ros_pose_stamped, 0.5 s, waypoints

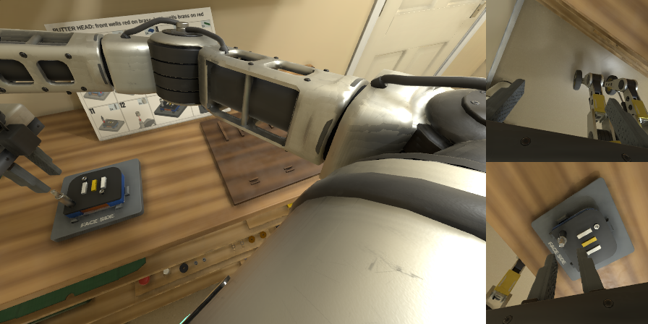R 489 66 133, 0 1 -100, 75 -66 0, 28. L 310 342 224, 0 0 -100, -7 -100 0, 110. Base. Head -44 51. Camera 95 -52 430, 46 -43 -78, -69 -72 0
right_pose: {position: {x: 0.4888, y: 0.0660, z: 0.1331}, orientation: {x: -0.911, y: -0.413, z: -0.002, w: 0.002}}
right_gripper: {position: 0.0277}
left_pose: {position: {x: 0.3103, y: 0.3421, z: 0.2238}, orientation: {x: -0.999, y: 0.034, z: 0.001, w: 0.000}}
left_gripper: {position: 0.1100}
base: {forward: 0.0000, left: 0.0000, turn_left: 0.000}
head: {pan: -0.762, tilt: 0.890}

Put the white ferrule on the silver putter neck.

right_pose: {position: {x: 0.4573, y: -0.1172, z: 0.1410}, orientation: {x: -0.900, y: -0.435, z: 0.001, w: 0.003}}
left_pose: {position: {x: 0.3104, y: 0.3415, z: 0.2238}, orientation: {x: -0.999, y: 0.034, z: 0.001, w: 0.001}}
head: {pan: -0.759, tilt: 0.889}
